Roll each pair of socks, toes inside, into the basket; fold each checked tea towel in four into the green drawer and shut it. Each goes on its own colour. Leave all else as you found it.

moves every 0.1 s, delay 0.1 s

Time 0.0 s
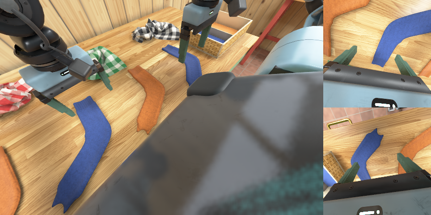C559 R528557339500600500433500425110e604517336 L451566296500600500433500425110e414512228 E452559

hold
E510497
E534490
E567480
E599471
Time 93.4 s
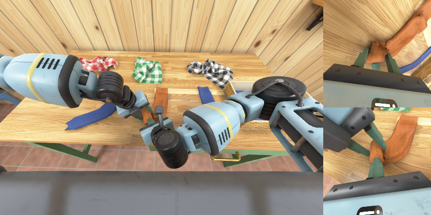C555 R488606307464562570589500546000e578557298 L485606315533593514586464536051e396529289 E500555

L501503501496500509500
L500502501497500506500
hold
hold
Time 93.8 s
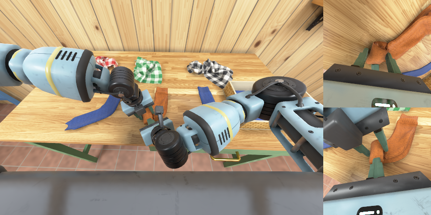C555 R488606307464562570589500546000e578557298 L485608315521597508590477538051e403527293 E500555

hold
L501501500500499501497
L502501501500499501493
L503501502500500501500
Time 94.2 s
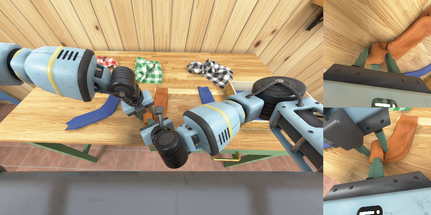C555 R488606307464562570589500546000e578557298 L485608315520598508590478539044e404527293 E500555

L502501501500500501496
R500498499 L502501501500499502500
R501496497 L501500502499499502497
R502494496 L501499501499499502500
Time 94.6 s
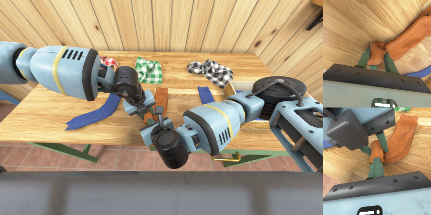C555 R488605307464562570589500546000e578557298 L486608316518598508590480539037e406527294 E500555

R502494496 L502499500499498502496
R502495497 L502499500499498503500
R503495497 L502499501499499503497
R506495496500498500500 L502498501498498504500
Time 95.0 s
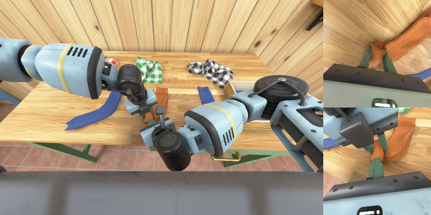C555 R489603305464562570589500546000e579557299 L487608316514599507590485542030e409526295 E500555

R509495495500496500500 L502498501497498505496
R511494495500496500500 L502499501497498506500
R511494495500496500500 L502499501497498506497
R511495496500496499500e515490497 L501499501497497506500
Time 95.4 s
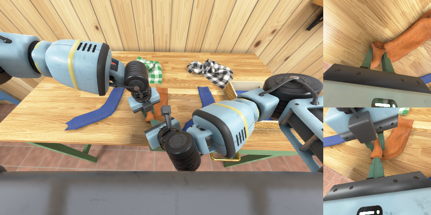C555 R493600303460562568586500550000e583555298 L487607316506600503589493545023e414525296 E500555

R511495496501496499500e516489497 L501499500497498506496
R511495496501495500500e517491496 L501499501497498506500
R510496496500496500500 L502499500497498505500
R507497498
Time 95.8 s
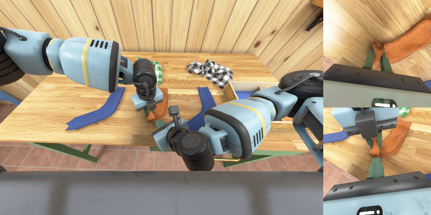C555 R498599301456561566583499556000e591551297 L488607317497600499588503548019e420524298 E500555

R502498500500499500500 L500499500500499501500
hold
L500500500500500500504
hold
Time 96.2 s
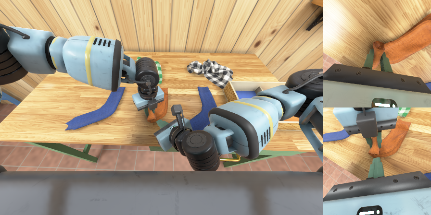C555 R499598301455562565582499557000e593550296 L488606316496600498587505549019e421524298 E500555

L500500500500500500497
hold
hold
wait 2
L500499500500500500493
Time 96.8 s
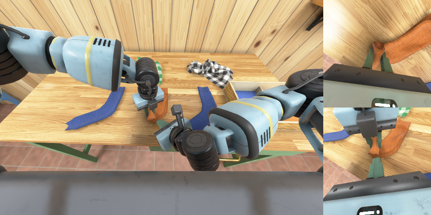C555 R499598301455562565582499557000e593550296 L488606316496600498587505549020e421524298 E500555

L501499501
L501499502499500501500
L501498502497499505500
L502498502494497509500
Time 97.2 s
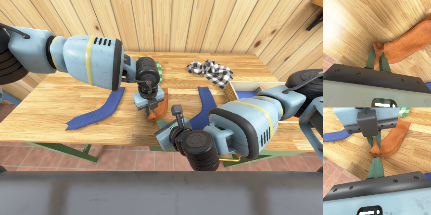C555 R499598301455562565582499557000e593550296 L488606317495600497587506549013e422524298 E500555

L503497503493496511500
L503496503493495512504
L503496503492495512500
L503497503492494512496
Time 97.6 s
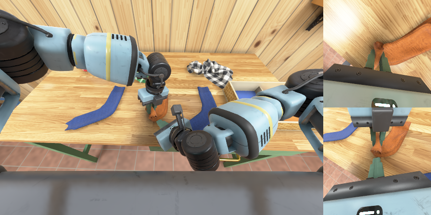C555 R499598301455562565582499557000e593550296 L489604318480597487582523552017e432525300 E500555

L503499503492493512500
L504500503492493511500
L504501503492493510500
L504500504492492510500
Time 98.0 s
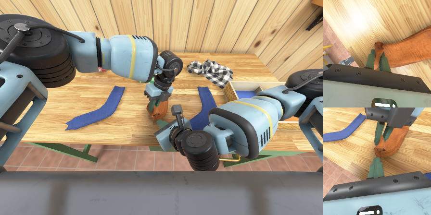C555 R499598301456562565582499557000e593550296 L491604319466590472571544556013e445529301 E500555

L504502505492492510500
L503503504492493509500
L502502502495496505500
L501501501499498502500
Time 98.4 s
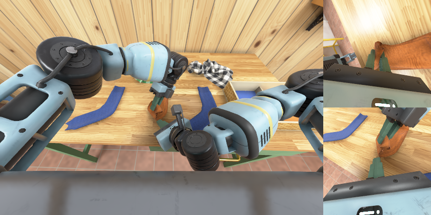C555 R499598301456562565582499557000e593550296 L493604321458580457557560556013e458537299 E500555

hold
hold
L501499502502501499505
L503498504503500497509
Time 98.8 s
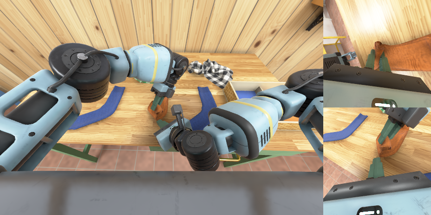C555 R499598301455562565582499557000e593550296 L493605321457579455554562557013e460538299 E500555

L505497505503500496500
L505498505503500497500
L504498504505499496500
L504497504507497494505
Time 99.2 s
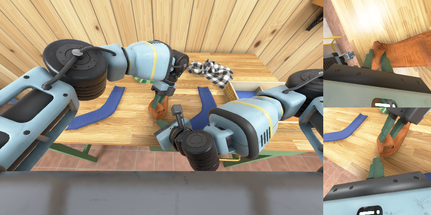C555 R499598301455562565582499557000e593550296 L495604323460582459557557559022e459537299 E500555

L504497505508497493500
L505498505507497493500
L506498505507497493500
L505499505507497493500
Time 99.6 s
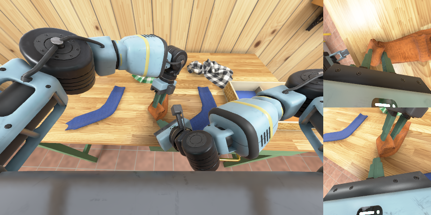C555 R499598301455562565582499557000e593550296 L497603325470590467559545567027e453532300 E500555

L503499505507497494500e488488500
L503499506507496495505e489489499
L504500506507496495500
L504502505506496495500
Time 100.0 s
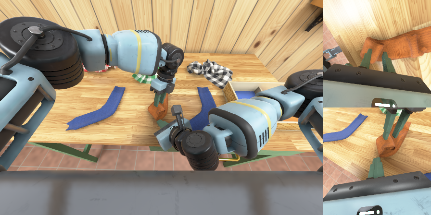C555 R499599301455562565582499557000e593550296 L498603328480595476559531574032e448529301 E500555

L503501506506496495500
R500499500 L503500506506496495500
L502500503504498496500
hold
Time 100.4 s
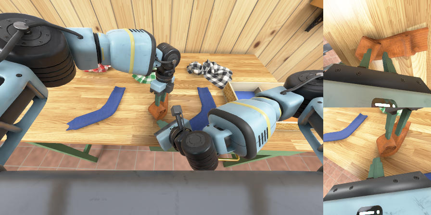C555 R499599301455562565582499557000e593551296 L500604330488598484557520580032e444528301 E500555

L501500500
hold
hold
L500498498501501500500
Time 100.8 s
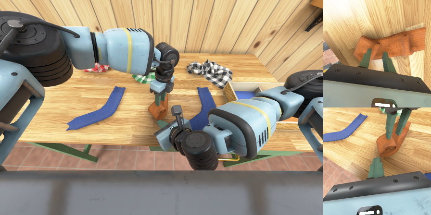C555 R499599301455562565582499557000e593551296 L500604331490598485557518580032e443527301 E500555

L500495496501503500504
L500494496501503500500
L500496496501503499505
L499498496501504499500
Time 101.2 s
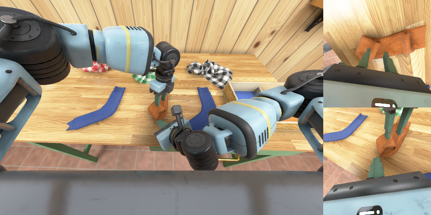C555 R499599301455562565582499557000e593551296 L500602329489599487559517579036e442526300 E500555

L497499495501504499505
L498500495501504499500
L499501495502504498505
L499501496502504498500
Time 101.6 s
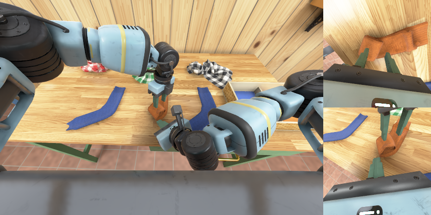C555 R499599301455562565582499557000e593551296 L499602327490599489564515576047e439524300 E500555

L498502496501503499500
L499504497501502499500
L499506498502501498500
L499507499502501498500
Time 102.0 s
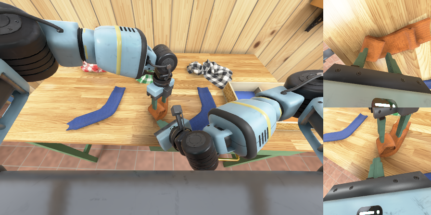C555 R499599301455562565582499557000e593551296 L499603326492599492568511573052e437524300 E500555

L499507500502501498500
L500507499
L500506499502500498500
L500506499502500498500
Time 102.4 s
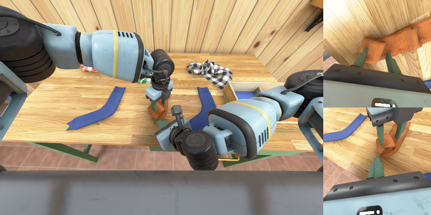C555 R499599301455562565582499557000e593551296 L499606325495600495569507572052e435525300 E500555

L499505500502500498494
L500504501
L501502501501500500490
hold
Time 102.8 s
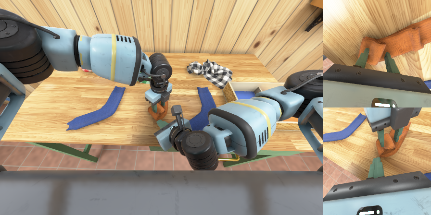C555 R499599301455562565582499557000e593551296 L499608325497600497569504572046e433525300 E500555

L501500500500500500494
L501500501500500499500
L501500501500500499490
L500500501501500499490
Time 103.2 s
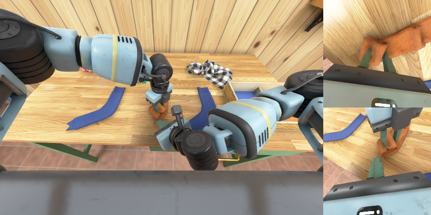C555 R499599301455562565582499557000e593551296 L499608325498600498569503572033e434525300 E500555

L500500500501500499494
hold
L500499500501500500490
L500499500501500499500
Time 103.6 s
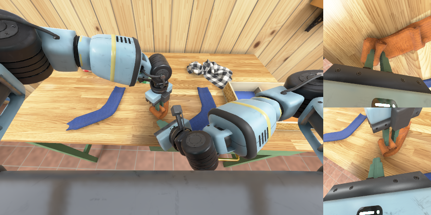C555 R499599301455562565582499557000e593551296 L499608325499600499569502572017e433525300 E500555

L499500500501500499500
L500500500
hold
hold
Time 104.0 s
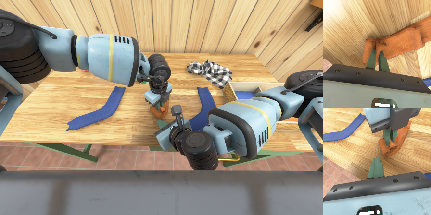C555 R499599301455562565582499557000e593551296 L499608325500600500569500572010e432525300 E500555

L500500500500501500504
hold
L500500500500500500497
hold
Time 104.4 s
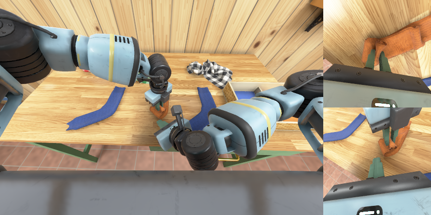C555 R499599301455562565582499557000e593551296 L499608325500600500570500572014e432525300 E500555

hold
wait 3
L500500500500500500496
L499497501
L499494501
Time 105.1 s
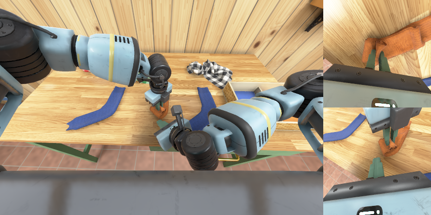C555 R499599301455562565582499557000e593551296 L499608325500600500569500572009e432525300 E500555

L498490500500496499500
L496485498500493500500
L495480499500491500500
L495477501500491500500
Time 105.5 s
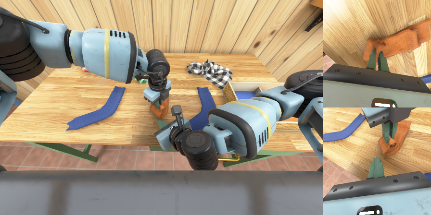C555 R499599301455562565582499557000e593551296 L498603325500600500566500576008e430522299 E500555

L495475503500490500500
L494474505500489500500
L493474509500488500500e496484494
L493475511500488500500
